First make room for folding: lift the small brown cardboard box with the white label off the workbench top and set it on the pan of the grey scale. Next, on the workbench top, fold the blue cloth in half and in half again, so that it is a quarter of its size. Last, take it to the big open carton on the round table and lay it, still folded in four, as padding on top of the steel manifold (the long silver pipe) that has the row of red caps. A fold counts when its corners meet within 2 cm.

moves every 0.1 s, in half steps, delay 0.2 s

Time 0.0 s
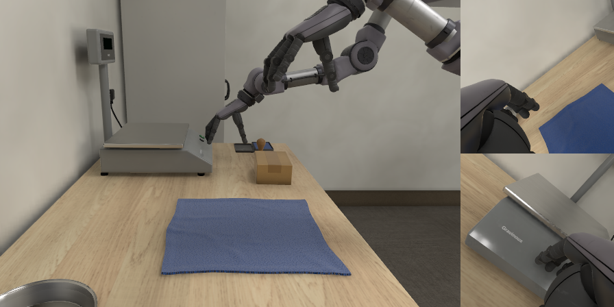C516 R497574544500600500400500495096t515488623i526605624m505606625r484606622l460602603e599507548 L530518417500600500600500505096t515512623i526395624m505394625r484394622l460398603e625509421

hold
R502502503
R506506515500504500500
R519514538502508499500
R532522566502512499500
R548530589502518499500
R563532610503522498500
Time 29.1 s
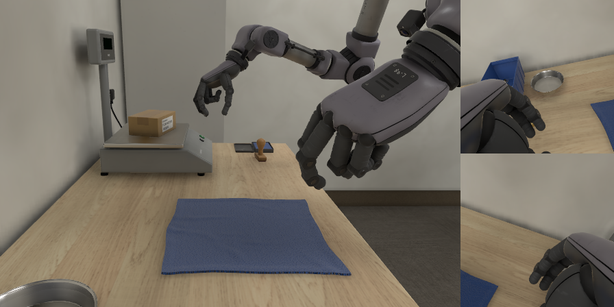C516 R491541487505593464400505499036t515522624i523572625m505573625r489540566l473538559e590513526 L529537351492593536595496532025t516470623i523430625m505430624r489460565l473462559e631518359

R572504426484490499500 L523522540514496502500
R565506431486492498500 L519520536514496502500
R540502460 L511512522
R514500485496498498500
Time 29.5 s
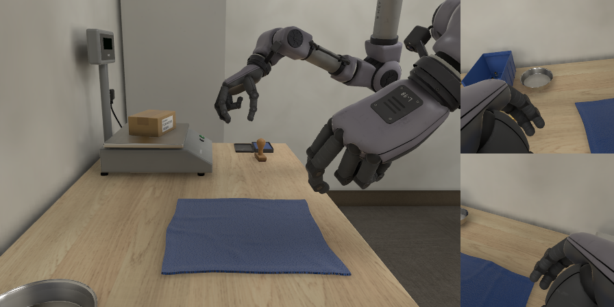C516 R506542471508589455400505493040t515519624i523574625m505574625r489540566l473538560e604517511 L533541360489589545594494535040t515480624i523425625m505426625r489460566l473462559e638519368

L500500503
R498500501
B499501498
B491505489
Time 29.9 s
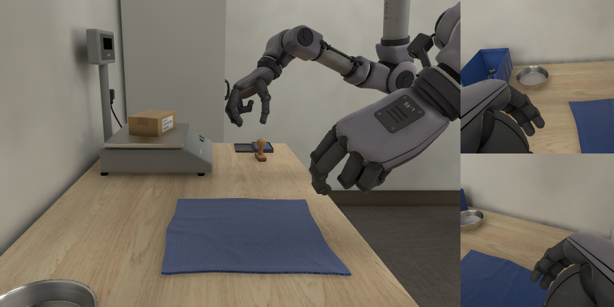C516 R511542466510587451401506490040t515519624i523574625m505574625r489540566l473538560e609518505 L535542363488587548593494535040t515480624i523425625m505426625r489460566l473462559e640518371

B478512474
B464520457
B455526445
B451529441
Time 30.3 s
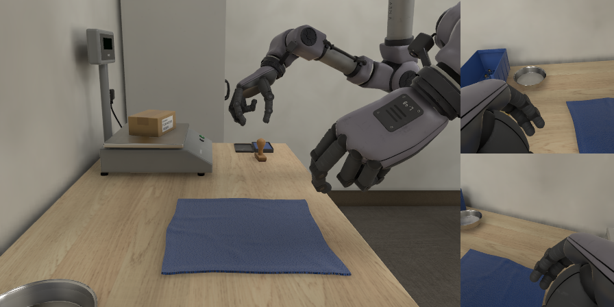C516 R515542468508587451400506493040t515519624i523574625m505574625r489540566l473538560e615518504 L536542364489587549594494532040t515480624i523425625m505426625r489460566l473462560e642518369

B453528443
B460523452
L497498500501500502500 B474515467
B489506486
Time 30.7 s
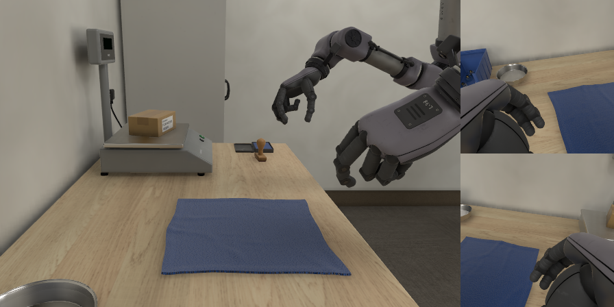C516 R543542476501587450401506509040t515519624i523574625m505574625r489540566l473538560e647518496 L547543370497587549598493517040t515480624i523425625m505426625r489460566l473462560e652518359

hold
hold
hold
hold
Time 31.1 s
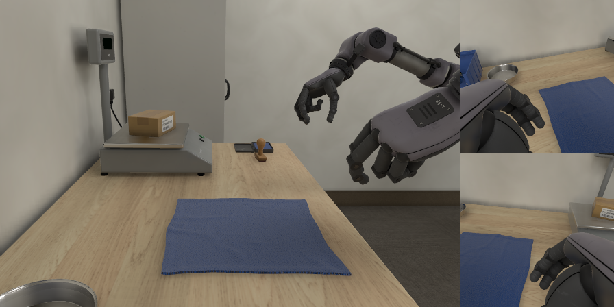C516 R553542478497587450401506515040t515519624i523574625m505574625r489540566l473538560e658518492 L551542372500587550599494511040t515481624i523425625m505426625r489460566l473462560e655518353

hold
R470520490500496503500 L474522512500502503500
R442542479502494506500 L447542525499502506500
R421554472502492509500 L428554534499502508500
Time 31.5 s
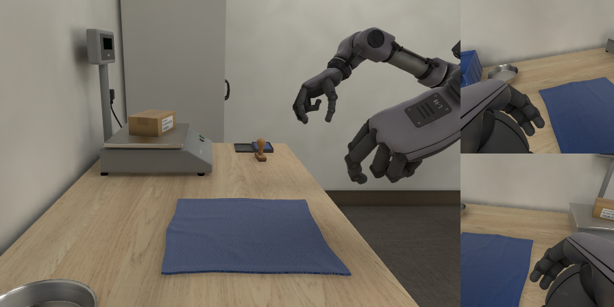C516 R553542478498587450401506515040t515519624i523574625m505574625r489540566l473538560e658518492 L551542372500587550599494511040t515481624i523425625m505426625r489460566l473462560e655518354

R424552472502492509500 L431552535499502508500
R428554474500492507500 L435554534498502507500
R425552474502494509500 L433552533496502508500
R425552474502494509500 L433552531497502510500
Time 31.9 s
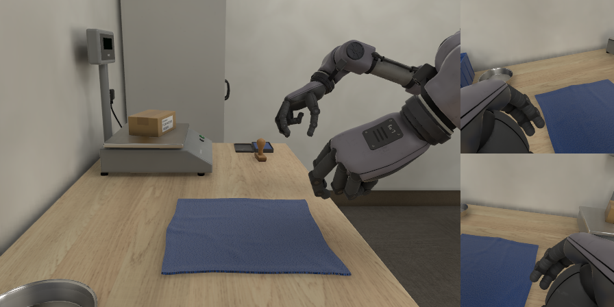C516 R540552473496587451400501510040t515519624i523574625m505574625r489540566l473538560e645521483 L539552378497587550600498509040t515481624i523425625m505426625r489460566l473462560e645521365

R429552473503492508500 L436552531499502508500
R428552474503492508500 L436554531499502508500
R428552474502494509500 L434552532497502510500
R429556476502494509500 L437556530496502508500
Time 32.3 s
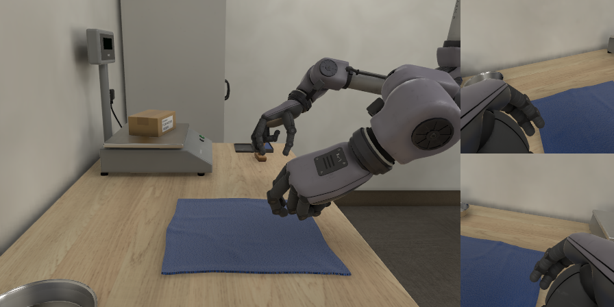C516 R524563468495587451400496504040t515519624i523574625m505574625r489540566l473538560e631522478 L525563384493587549600504507040t515481624i523425625m505426625r489460566l473462560e633522373

R433560475500494507500 L441560527498502507500
R450570483502496506500 L456570521499500506500
R470580490501498504500 L474578512
R490568497 L492566503
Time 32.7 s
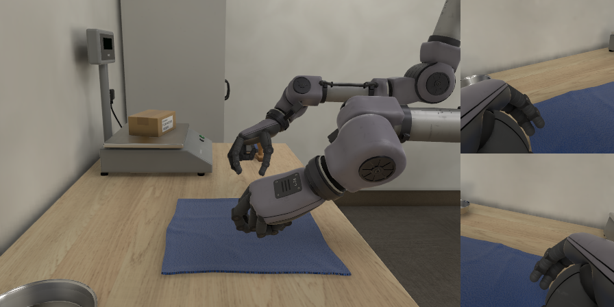C516 R510574463493587451400491499040t515519624i523574625m505574625r489540566l473538560e616519475 L512574391490587548599509505040t515481624i523425625m505426625r489460566l473462560e620520377

R498546501 L499546498
R500520500 L499520498
L502508499
hold
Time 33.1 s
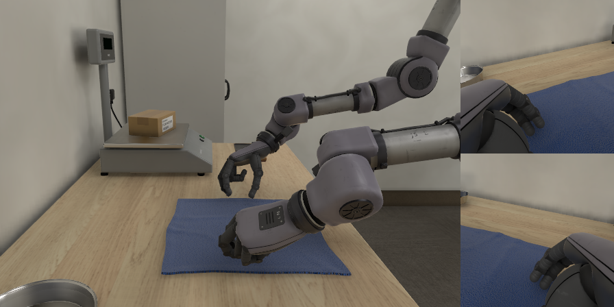C516 R505587461491587452401489498040t515519624i523574625m505574625r489540566l473538560e607517476 L508587393488587548599510505040t515481624i523425625m505426625r489460566l473462560e613519376

hold
R500502500 L500502500
R498506501502498499500 L500506500498500501500
R497510502 L499510498
R498512501 L500512500
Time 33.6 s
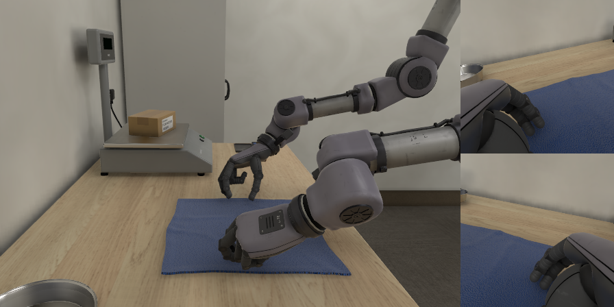C516 R506588461491587452401489498040t515519624i523574625m505574625r489540566l473538560e607517476 L508588392488587547599510506040t515481624i523425625m505426625r489460566l473462560e613519376

R500510500 L500510500
R500510500 L500508500
R500510500 L500510500
R502500499 L500500500
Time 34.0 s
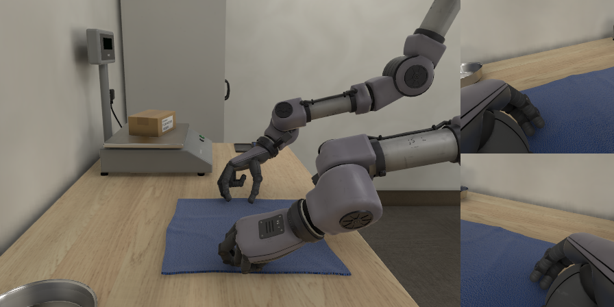C516 R505590461492588452401489497040t515519624i523574625m505574625r489540566l473538560e605516476 L508590392488587547599511506040t515481624i523425625m505426625r489460566l473462560e612519376

Rm500501500
Rt498501500 Lt498500500
R500500500 L500500500
hold
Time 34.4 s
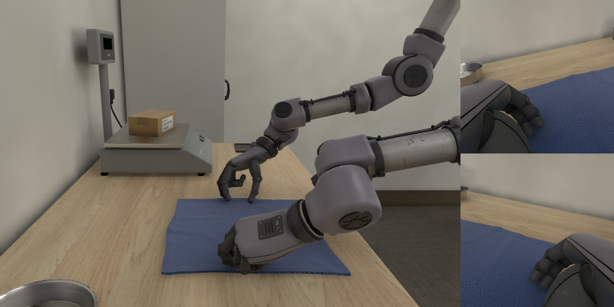C516 R505591461492588452401490497040t516519624i523574625m505574625r489540566l473538560e605516477 L508591392488588547599511506040t516481624i523425625m505426625r489460566l473462560e612519376

Rt499500500 Lt499501500
Rt499501500i500499500m500499500 Lt499499500i500501500m500501500
R500502500t500505500i500495500m500495500 L500502500t500495500i500504500m500505500
R499504498 L500504503
Ri500495500m500495500 L500504503t500495500i500504500m500505500
R500504497t499504500i500495500m500495500 L500504503t500496500i500504500m500505500
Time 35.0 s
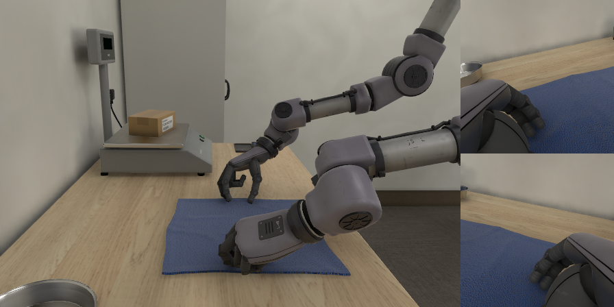C516 R505591461492588452401490497035t515522624i523572625m505572625r489540566l473538560e605516477 L508591392488588547599511506036t515479624i523427625m505428625r489460566l473462560e612519376

Rt499504500i500495500m500495500 Lt499496500i500504500
Rt499504500i500495500m500495500 Lt499496500i500504500m500505500
R503506498t500504500i500495500m500495500 Lt499496500i500504500m500505500
Rt500505500i500495500m500495500 L503506500t499495500i500504500m500505500
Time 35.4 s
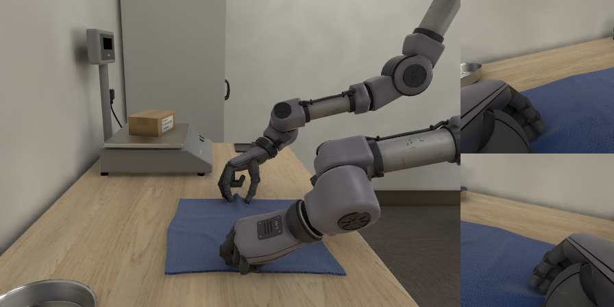C516 R505591461492588452401489497025t515526624i522566625m505567625r489540566l473538560e605516476 L507591393488588547599511506026t516474625i522432625m505433625r489460566l473462560e611518376

Rt500505500i500495500m500495500 Lt499495500i500504500m500505500
Rt499505500i500495500m500495500 Lt500495500i500504500m500505500
Rt499505500i500495500m500495500 L506506501t500495500i500504500m500505500
R506508498t500505500i499495500m500495500 Lt500495500i500505500m500505500
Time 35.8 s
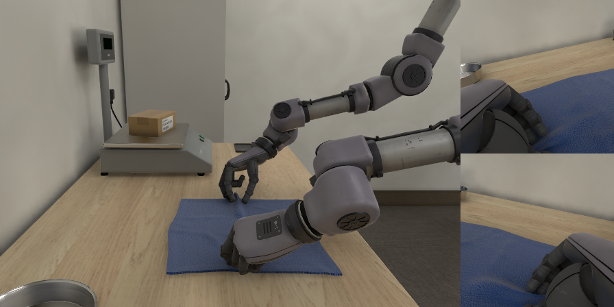C516 R504591461492587452401489497015t516531625i522560625m505562625r489540566l473538560e604516476 L507591393487587547599512506017t515469625i522437625m505437625r489460566l473462560e611518376

Rt500505500i499495500m500495500 Lt500495500i500505500m500505500
Rt500505500i499494500m500501500 L507508502t500494500i500505500m500501500
Rt500506499i499494499m500501500 Lt500494500i500505500m500499500
Rt500507499i499493498 Lt499494500i499505500
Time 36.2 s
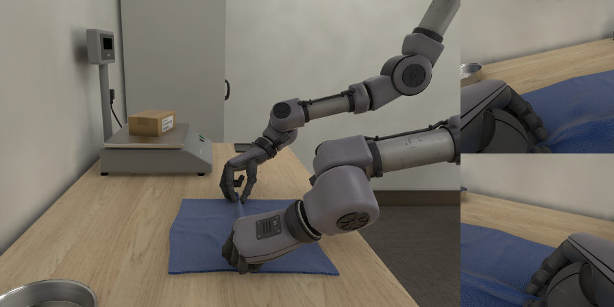C516 R504591461491587452401489497006t515535625i521554626m505558625r489540566l473538560e604516476 L507591393487588547599512506007t516464625i521443625m505441626r489460566l473462560e611518376

Rt500508499i500496499m500501501 Lt499492499i499506499
Rt500506498i500495498m500499500l500500499 Li499508499
Rt501511496i499491497m500496499r500500498l500500498 L506506501502502499500t500495498i499506498
Rt501515494i499489496m500494498r500500497l500500497 Lt500491497i499507498m500503499r500500499
